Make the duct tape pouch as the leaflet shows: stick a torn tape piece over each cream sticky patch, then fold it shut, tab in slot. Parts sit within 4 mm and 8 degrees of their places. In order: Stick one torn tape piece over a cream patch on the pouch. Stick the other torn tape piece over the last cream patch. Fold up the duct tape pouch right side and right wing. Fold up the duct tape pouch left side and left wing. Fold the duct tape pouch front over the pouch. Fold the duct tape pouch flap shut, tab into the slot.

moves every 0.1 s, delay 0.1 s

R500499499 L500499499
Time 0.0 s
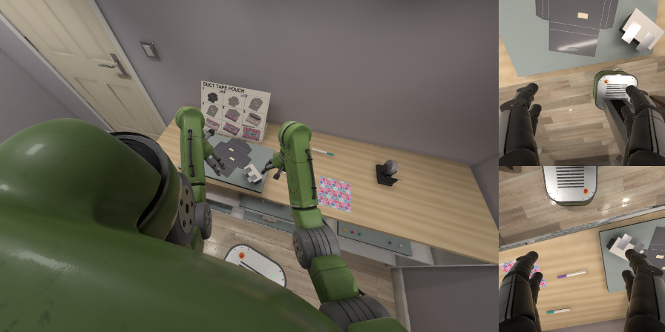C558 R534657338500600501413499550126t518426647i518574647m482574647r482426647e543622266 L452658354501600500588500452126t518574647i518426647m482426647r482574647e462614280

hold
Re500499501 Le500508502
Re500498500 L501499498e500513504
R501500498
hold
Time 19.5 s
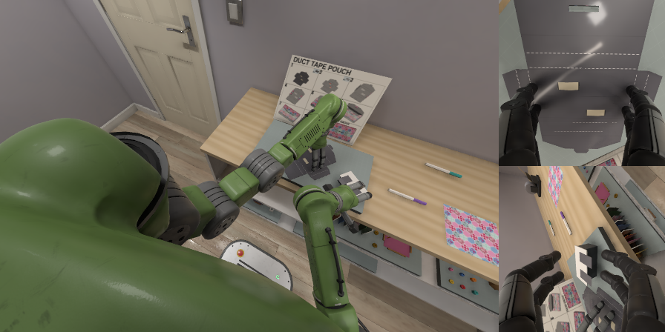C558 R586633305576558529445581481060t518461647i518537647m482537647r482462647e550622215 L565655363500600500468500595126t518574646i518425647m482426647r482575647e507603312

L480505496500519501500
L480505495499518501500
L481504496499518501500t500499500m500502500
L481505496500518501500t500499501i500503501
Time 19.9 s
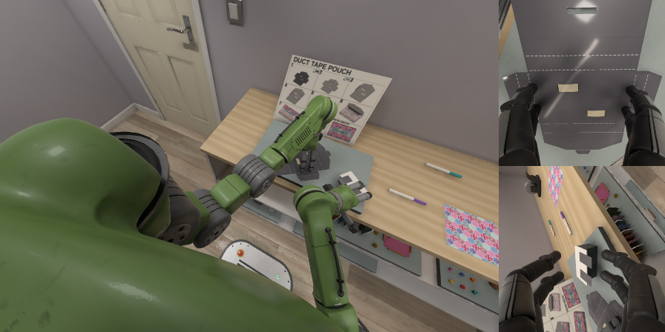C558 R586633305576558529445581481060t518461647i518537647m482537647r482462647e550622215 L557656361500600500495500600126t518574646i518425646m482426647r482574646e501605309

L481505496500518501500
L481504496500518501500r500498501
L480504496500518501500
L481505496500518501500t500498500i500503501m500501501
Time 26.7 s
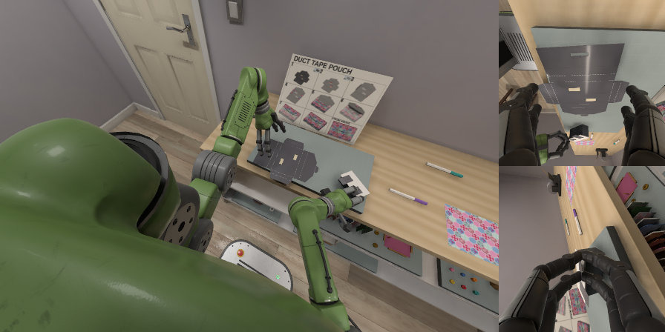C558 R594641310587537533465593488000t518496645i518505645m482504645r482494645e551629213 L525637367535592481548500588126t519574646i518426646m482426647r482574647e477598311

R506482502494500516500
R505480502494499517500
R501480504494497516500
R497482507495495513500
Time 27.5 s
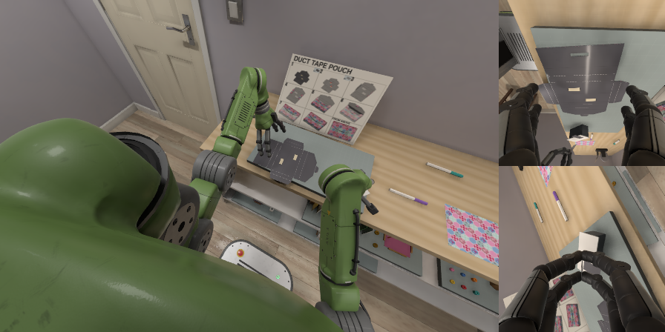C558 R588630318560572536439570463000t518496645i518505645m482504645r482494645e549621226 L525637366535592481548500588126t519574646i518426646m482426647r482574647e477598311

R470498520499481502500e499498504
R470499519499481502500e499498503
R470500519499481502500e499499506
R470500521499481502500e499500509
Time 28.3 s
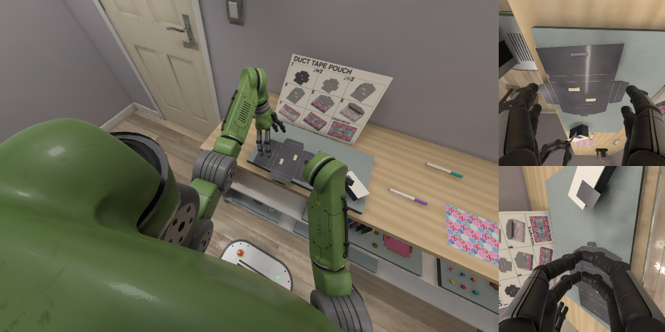C558 R562631336533576556462565434000t518496645i518505645m482504645r482494645e548620232 L525637366535592481548500588126t519574646i518426646m482426647r482574647e477598311

R464515525500494501500
R464519525500497501500
R467518522
R473516518
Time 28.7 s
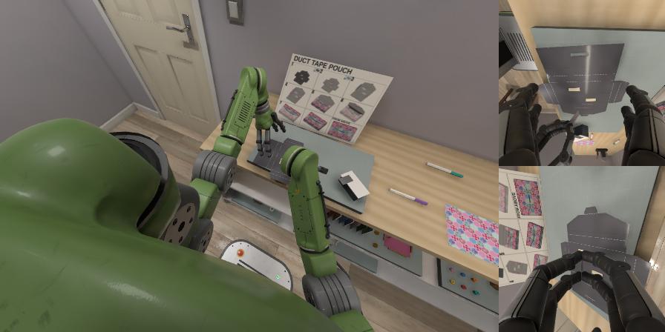C558 R544638349527577557467563430000t518496645i518505645m482504645r482494645e544620243 L525637366535592481548500588126t519574646i518426646m482426647r482574647e477598310

R482512512
R489507507
R495504502
hold
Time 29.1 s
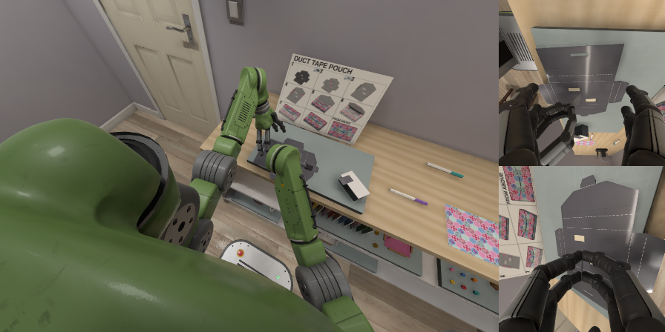C558 R539642353527577558467564430000t518496645i518505645m482504645r482494645e542621246 L525637366535592481548500588126t519574646i518426646m482426647r482574647e477598310

hold
hold
hold
R502506502499500500500
R502513503497499501500
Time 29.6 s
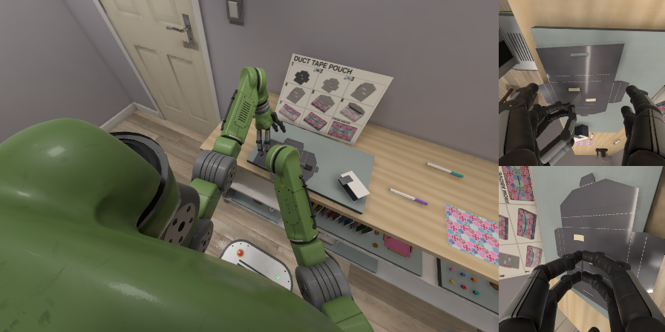C558 R539643353526577558467563430000t518496645i518505645m482504645r482494645e542621246 L525637366535592481548500588126t519574646i518426646m482426647r482574647e477598310

R501513501496499502500
R499510497496500503500
R499508495493500503500
R499507495490500504500
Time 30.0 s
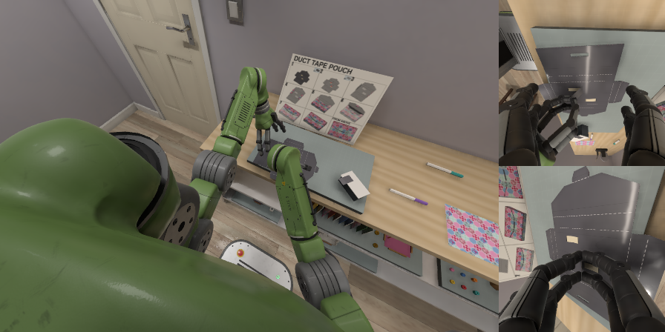C558 R539648353524581554466559427000t518496645i518505645m482504645r482494645e542621248 L525637366535592481548500588126t519574646i518426646m482426647r482574647e477598310

R499506497487500506500
R500505499485500507500
R501502501484500508500
R501501502483500508500
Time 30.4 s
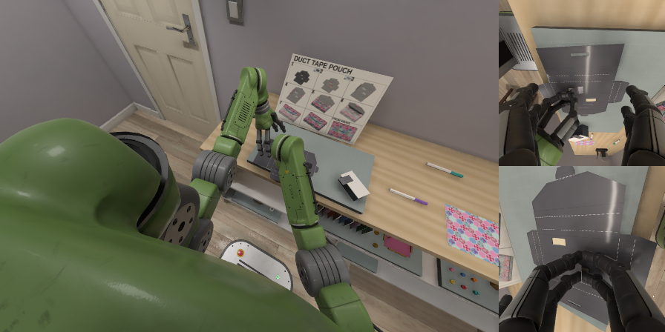C558 R539651352517591537461541417000t518496645i518505645m482504645r482494645e543617255 L525637366535592481548500588126t519574646i518426646m482426647r482574647e477598310

R502501502484500506500
R502501502484500504500
R501500502484501503500
R501500502484501504500
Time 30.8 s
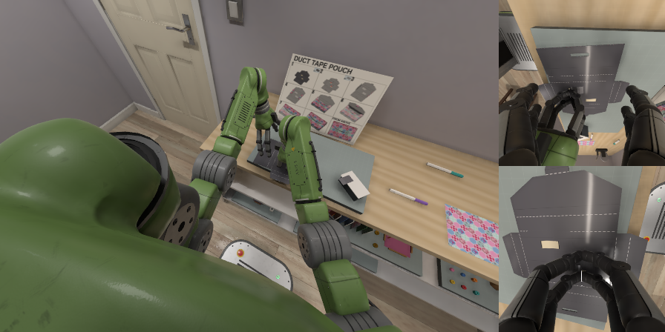C558 R539653352508599513459515410000t518496645i518505645m482504645r482494645e543608268 L525637366535592481548500588126t519574646i518426646m482426647r482574647e477598310

R501502501485501504500
R501503500488501503500
R501503499493500502500
hold
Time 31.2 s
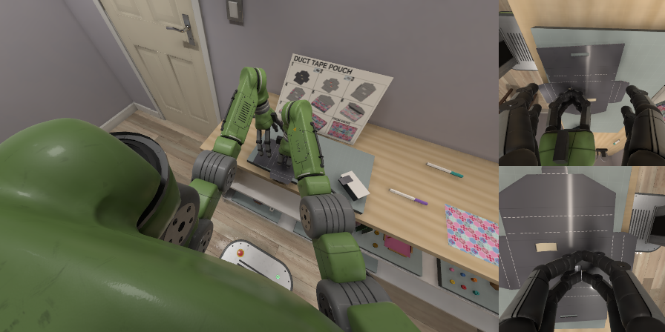C558 R539653353502599490457492410000t518496645i518505645m482504645r482495645e544597282 L525637366535592481548500588126t519574646i518426646m482426647r482574647e477598310

hold
Rt500506497i500482489m500483490r500518491
Rt500494502i500508500m500508500r500493503
Rm500507499r500490503
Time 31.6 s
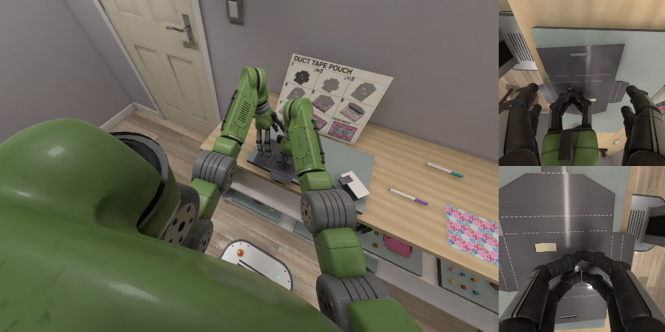C558 R539653353501599489457491410000t518495645i518505645m482504645r482495645e544597282 L525637366535592481548500588126t519574646i518426646m482426647r482574647e477598310

Ri500509501m500507499r500486504
Ri500511501m500507498r500484505
Rt500498500i500511501m500508499
Rt500497501i500511501m500510500
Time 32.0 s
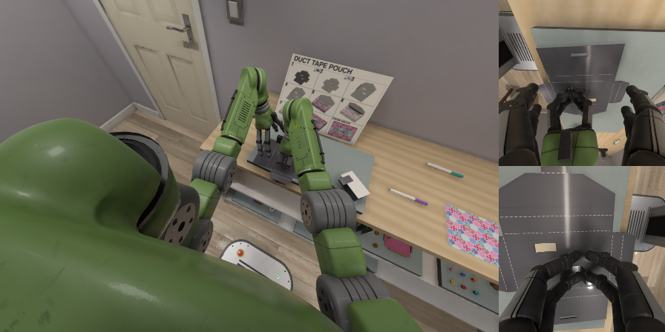C558 R539653353502599489457491410006t518491646i518514646m482511645r482494644e544597282 L525637366535592481548500588126t519574646i518426646m482426647r482574647e477598310

Rt500496501i500512501m500512502
Rt500499501i500512501m500516504r500497503
Rt500498501i500510500m500517503r500498503
Rt500499501m500515502
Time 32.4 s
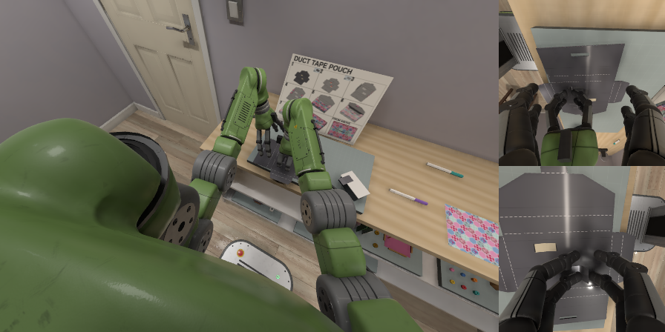C558 R539653353502599489457491410023t518490647i518529647m482525647r482493645e544597282 L525637366535592481548500588126t519574646i518426646m482426647r482574647e477598310

Rm500507500r500498503
R500503498m500501499r500496503
R500498497500500499500t500501499i500501500r500493504
R499494496501500499500t500501499r500490504
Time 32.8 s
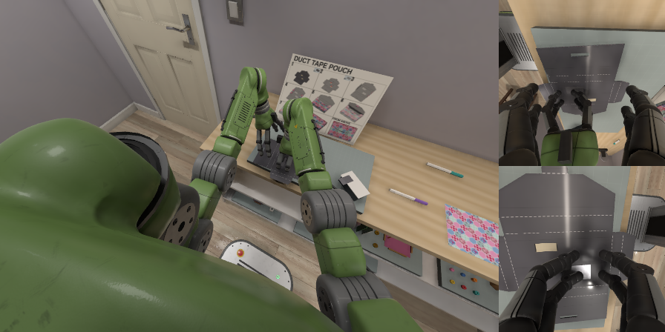C558 R539652353501599489457491410028t518490647i518534646m482533647r482494646e544596282 L525637366535592481548500588126t519574646i518426646m482426647r482574647e477598310

R500494497m500499500r500489503
Rr500496500
R500499499m500501500r500503498
Rr500506497
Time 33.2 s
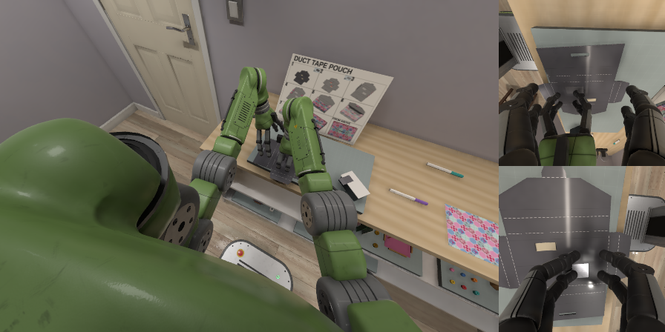C558 R539651352502599490457492410027t518491646i518534646m482532647r482484649e544596281 L525637366535592481548500588126t519574646i518426646m482426647r482574647e477598310

R500499499501500499500t500489500i500486500m500488500r500494498
R500497497502500499500t500483500i500492500m500493500r500486499
R500494496504500500500t500480500i500499500m500501500r500480500
R500490493508499500500t500486500i500506500
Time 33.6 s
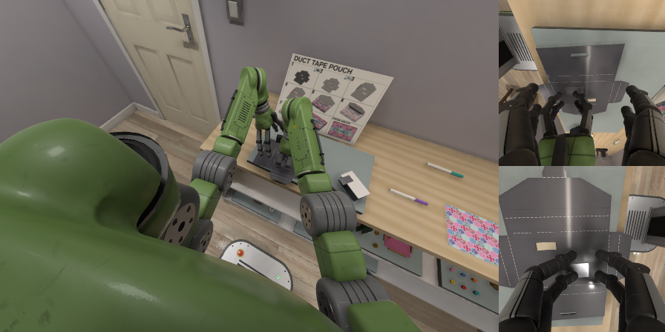C558 R539651352503600492457494410028t518482646i518526647m482526647r482483647e544597280 L525637366535592481548500588126t519574646i518426646m482426647r482574647e477598310

R501486489512499498500
R505483485515500497500
R511481483516500496500i500501500
R517480480516500494500
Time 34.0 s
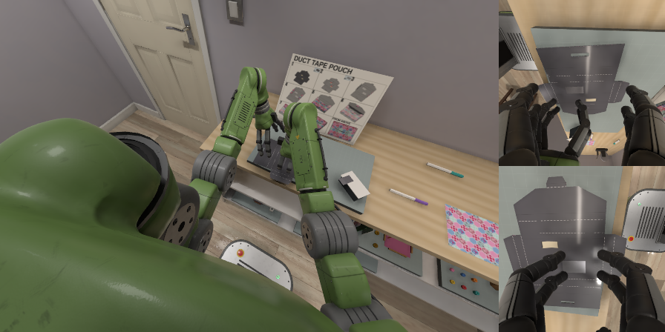C558 R540644348506599512458514410048t518468646i518532647m482532647r482468647e545604263 L525637366535592481548501588126t519574646i518426646m482426647r482574647e477598310

R521481479516500493500
R523482478515500493500
R524483478515501492500
R523485479514504492500
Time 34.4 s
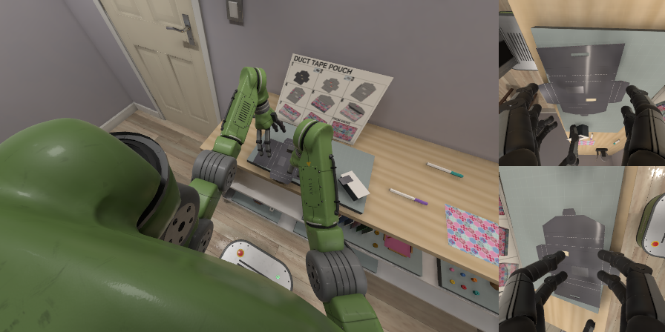C558 R549635340515592536461539417048t518468646i518532647m482532647r482468647e547612245 L525637366535592481548501588126t519574646i518426646m482426647r482574647e477598310

R521489481512507492500
R519495484509510492500
R518499486507513492500
R516501487506515493500
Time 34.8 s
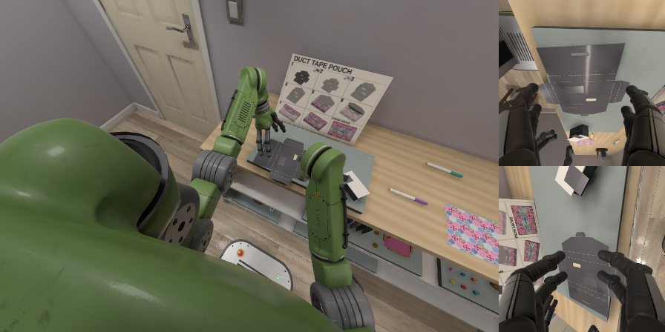C558 R559631333531582548457557430048t518468646i518532647m482532647r482468647e548617234 L525637367535592481548500588126t519574646i518426646m482426647r482574647e477598311

R515502487506516493500
R515502486506516493500
R515502487505516494500
R515502487505516494500
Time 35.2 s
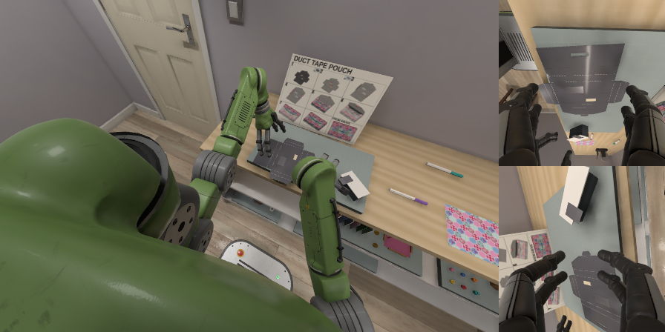C558 R566631327550574546449568447048t518468646i518532647m482532647r482468647e548619229 L525637366535592481548500588126t519574646i518426646m482426647r482574647e477598311

R515502488505516493500
R515502488506516493500
R515502488506516494500
R513502489505514494500
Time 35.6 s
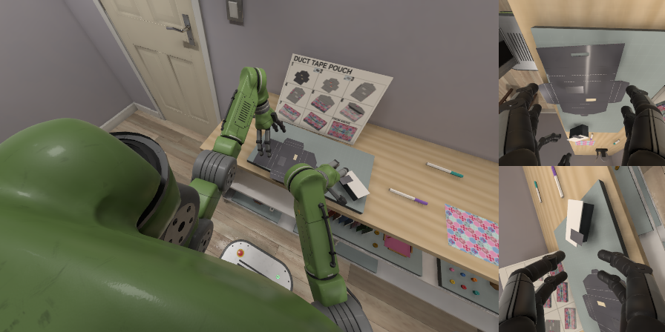C558 R574632322566564538445577466048t518468646i518532647m482532647r482468647e548621228 L525637366535592481548500588126t519574646i518426646m482426647r482574647e477598311

R511501491504512495500
R508501493502509497500
R505500495501506498500
hold
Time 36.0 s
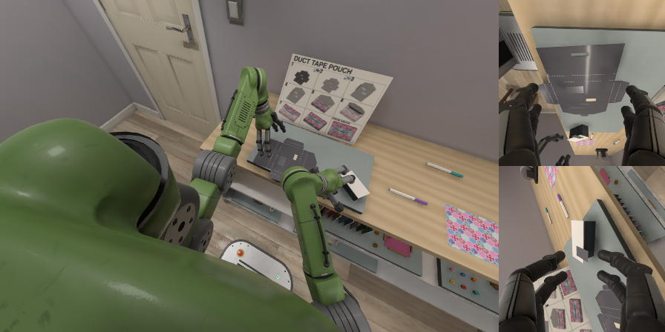C558 R579632318576558529445581479048t518468646i518532647m482532647r482468647e548622228 L525637366535592481548500588126t519574646i518426646m482426647r482574647e477598311

hold
hold
R501502499501500498500t500505500i500494500m500494500r500506500
R503506500502500495500t500511500i500489500m500488500r500511500
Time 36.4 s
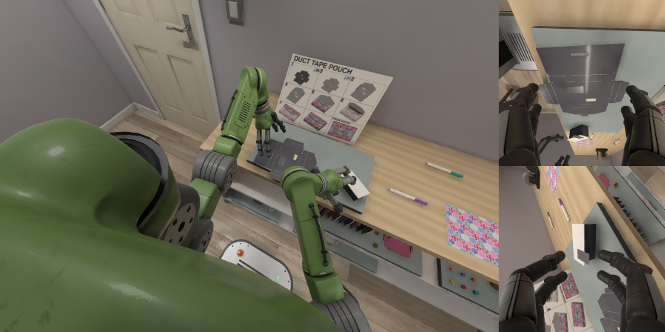C558 R579632318576558529446582480048t518468646i518532647m482532647r482468647e547622229 L525637366535592481548500588126t519574646i518426646m482426647r482574647e477598311

R506511500504501491500t500512500i500488500m500487500r500512500
R508515500505501487500i500492500m500492500r500508500
R509518501505501485500t500507498i500488496m500488496r500512496
R510518501506501485500t500501500i500498500m500497500r500502500
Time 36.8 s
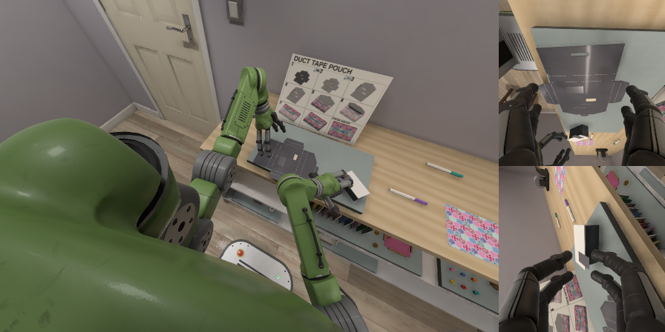C558 R582637319585543530459590486024t518480646i518520647m482520647r482480647e548626226 L525637366535592481548500588126t519574646i518426646m482426647r482574647e477598311

R511515502505500488500t500504499i500493498m500493498r500507498
R511511502503500491500t500513495i500483493m500483493r500517493
R511507502502500495500t500500501i500499500m500499500r500501500
R511503502t500506498i500491497m500491497r500509497
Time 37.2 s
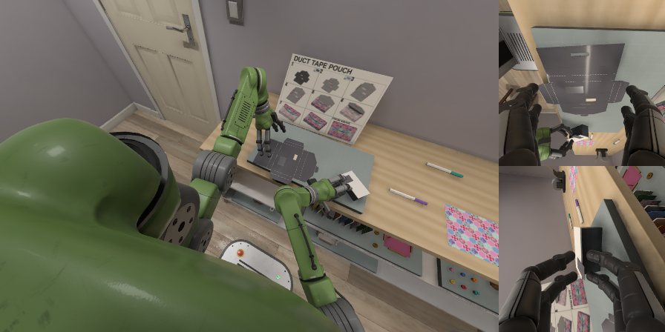C558 R586643320591528532474596491010t518486645i518512644m482511644r482488644e548629225 L525637366535592481548500588126t519574646i518426646m482426647r482574647e477598311

R508501501t500493504i500511505m500511505r500489505
R506500501t500496502r500492503
R503500500
hold
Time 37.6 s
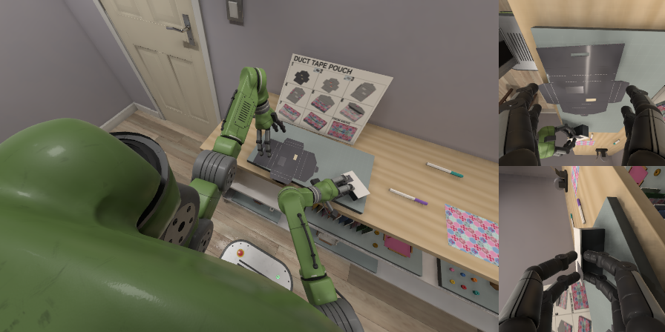C558 R590644321591526532475596492015t518484647i518515646m482515646r482485646e548630225 L525637366535592481548500588126t519574646i518426646m482426647r482574647e477598311

hold
hold
Rt500506500i500495500m500495500r500504500
hold
Rt500506500i500495500m500494500r500504500
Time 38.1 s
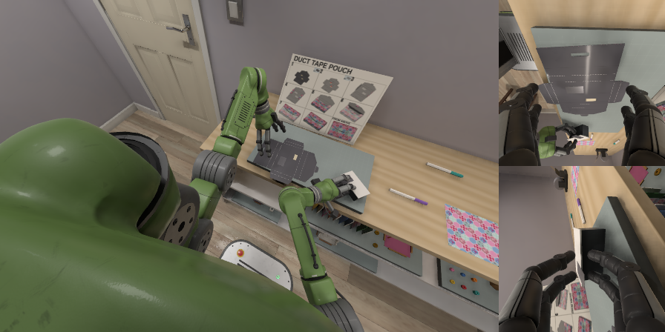C558 R590644321591526532475596492013t518486647i518515647m482515647r482485646e548630225 L525637366535592481548500588126t519574646i518426646m482426647r482574647e477598311

Rt500506500i500495500m500494500r500504500
Rt500505500i500495500m500494500r500504500
Rt500506500i500495500m500494500r500504500
Ri500495500m500495500r500505500
